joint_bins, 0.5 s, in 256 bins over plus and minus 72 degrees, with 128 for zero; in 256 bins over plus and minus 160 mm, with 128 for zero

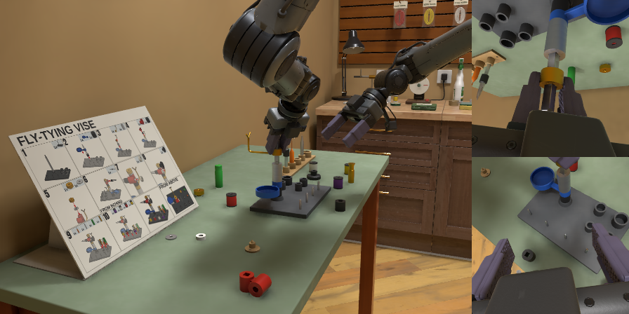R joints -54 -7 36 117 -66 -8 -11, 153 -257 174, 61 46 -64, 60 -80 0, 94. L joints 35 5 -97 89 -10 -56 -115, 304 -195 155, 38 -44 -82, 76 65 0, 25. Torso joints 703. Base. Camera 58 954 424, 29 -93 -24, -96 -29 -3

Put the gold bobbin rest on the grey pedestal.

128 128 128 128 128 128 128 255 127 128 127 124 132 131 125 4 129 128 128 128
